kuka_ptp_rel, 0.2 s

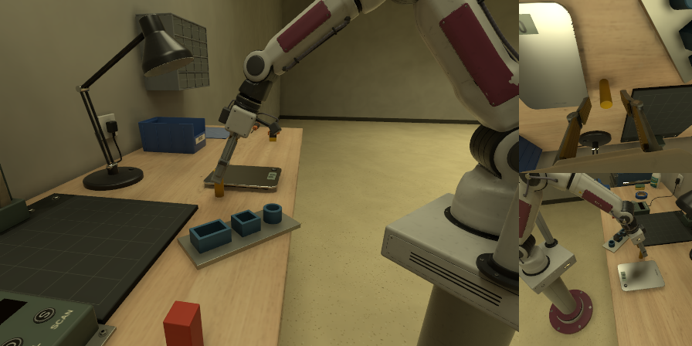R joints -39 31 96 12 31 155, 496 420 71, 23 33 -92, -82 58 0, 65. Camera -123 729 321, 77 -54 -35, -58 -82 0

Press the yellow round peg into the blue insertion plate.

PTP_REL {A1 -0.09, A2 0.49, A3 -0.26, A4 0.02, A5 -0.25, A6 0.04}
